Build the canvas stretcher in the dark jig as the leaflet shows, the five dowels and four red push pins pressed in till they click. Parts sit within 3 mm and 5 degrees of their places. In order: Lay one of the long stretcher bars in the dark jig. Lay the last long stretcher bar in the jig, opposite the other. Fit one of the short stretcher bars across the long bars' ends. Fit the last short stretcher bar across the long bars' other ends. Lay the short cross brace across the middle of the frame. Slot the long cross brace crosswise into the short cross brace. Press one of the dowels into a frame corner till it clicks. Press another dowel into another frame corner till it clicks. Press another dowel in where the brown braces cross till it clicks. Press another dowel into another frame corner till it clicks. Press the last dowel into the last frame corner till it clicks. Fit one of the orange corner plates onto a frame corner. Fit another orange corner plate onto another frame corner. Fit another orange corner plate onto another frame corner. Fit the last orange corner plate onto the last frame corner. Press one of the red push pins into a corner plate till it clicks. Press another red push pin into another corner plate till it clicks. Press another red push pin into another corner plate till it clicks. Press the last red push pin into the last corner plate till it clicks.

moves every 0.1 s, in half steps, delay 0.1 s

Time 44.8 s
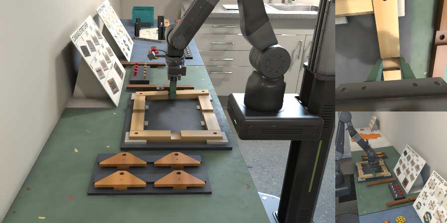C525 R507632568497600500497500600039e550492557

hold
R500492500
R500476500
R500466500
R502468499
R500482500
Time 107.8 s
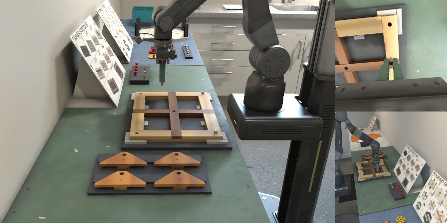C525 R499616561500600501498499600008e560488555

R532500392
R529502397
R525506402
R523508414
R521512429
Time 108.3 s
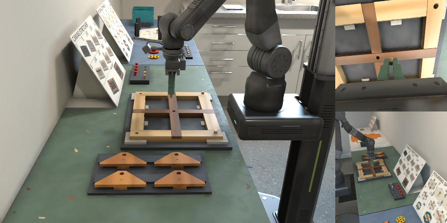C525 R506618534500600501498499600008e565488546

R514516454
R506518474
R500510490499500498500
R501502497
hold
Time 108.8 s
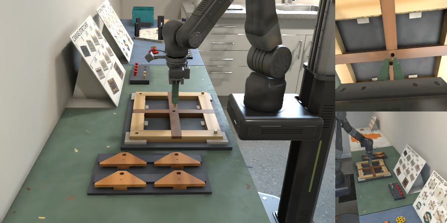C525 R508621527501600501498499600008e563489542

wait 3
R499500503
hold
R499500503
hold
hold
R498512504
R497524507
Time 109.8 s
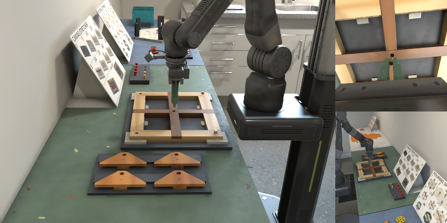C525 R508621527501600500498500600008e562489542

R497524507
R499518503
R502516503
R504516502
R504516502
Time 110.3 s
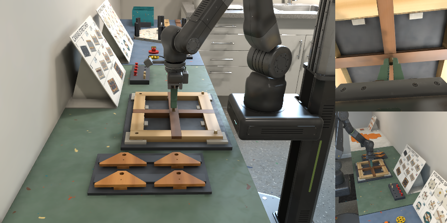C525 R507626528500600500498500600009e558491540

hold
hold
hold
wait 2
R501500502500500500515
R501500502500500500506
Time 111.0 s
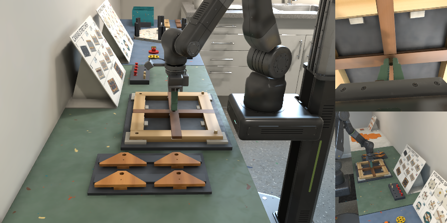C525 R508628528501600500498500600008e557492539

hold
hold
hold
hold
R501490502
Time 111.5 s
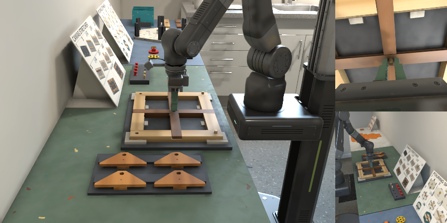C525 R508628528501600500498500600014e557492539

R501476502
R501474502500500500485
R501484502
hold
hold
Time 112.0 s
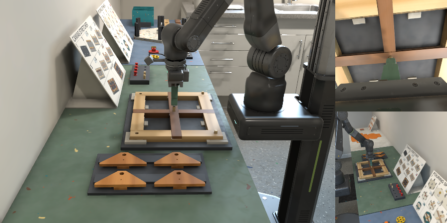C525 R508624529501600501498499600000e560490541

R503504501
R501512502
R500518500
R500518500
R500516500
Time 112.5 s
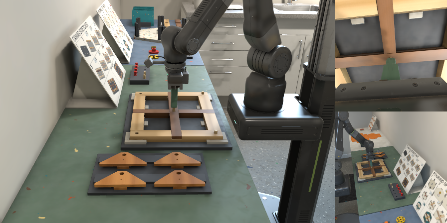C525 R507626528501600501498499600000e558491540

R501518502
R501516502
R501512502
hold
R501512502500500500500
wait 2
R497488509
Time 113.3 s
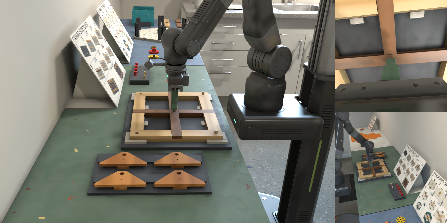C525 R507627528501600500498500600000e557491540

R493466525
R484462555
R477476582500500500528
R471490598
R471494603
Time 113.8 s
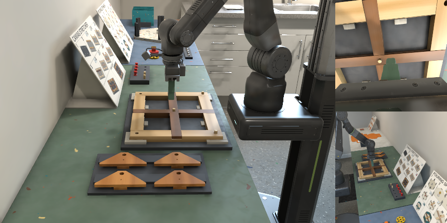C525 R503621542501600500498500600000e559489548

R474494603
R475494600501500502500
R471496598
R469500599
R468502605
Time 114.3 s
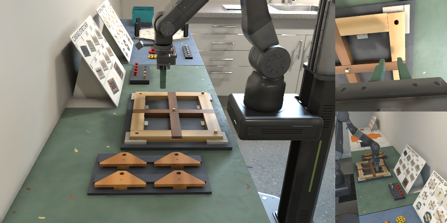C525 R496620568501600500498500600028e553491559

R468502608
R469500607
R474502603
R476500602
R474498603
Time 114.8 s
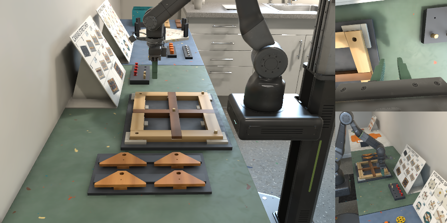C525 R488621596501600500498500600028e544495571

R472498604
R473500601
R473500594
R475500583
R478500564
